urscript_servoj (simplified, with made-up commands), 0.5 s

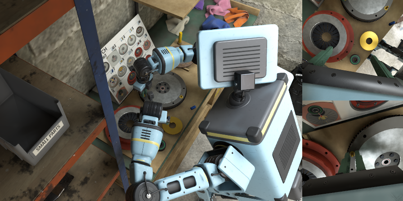R joints 131 0 -92 60 -83 92 -121, 594 24 64, 0 0 -100, 1 -100 0, 16. L joints 151 59 -92 126 113 -80 6, 422 190 172, 15 -30 -94, -89 -45 0, 110. Torso joints 302. Base. Camera 89 724 1237, 31 -48 -82, -84 -55 0
right: servoj([2.2857, 0.0073, -1.6038, 1.0434, -1.4488, 1.6072, -2.1107])
right: rq_move(219)
left: servoj([2.6441, 1.0358, -1.6031, 2.1993, 1.9678, -1.3884, 0.0960])
left: rq_move(0)
set_torso([0.302])
set_base([0.000, 0.000, 0.0000])

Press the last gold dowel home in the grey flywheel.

right: servoj([2.3102, 0.0133, -1.5890, 1.0489, -1.4339, 1.6293, -2.1089])
set_base([0.000, 0.000, 0.0001])
